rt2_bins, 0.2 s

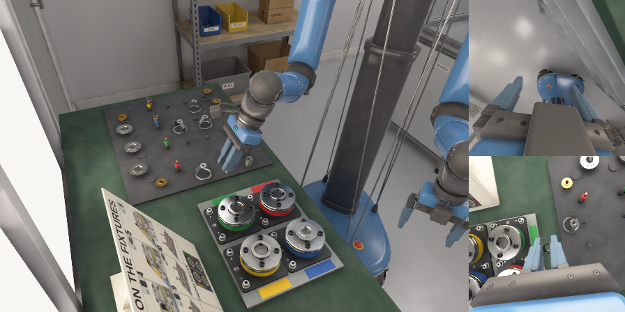R 567 -248 100, 34 -26 -90, -59 -80 1, 18. L 477 240 46, 0 0 -100, 0 -100 0, 94. Base. Camera 1133 81 704, -66 -36 -66, -49 87 2

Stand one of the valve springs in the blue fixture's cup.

0 141 172 131 128 128 128 255 128 128 128 128 128 128 0 128 128 128
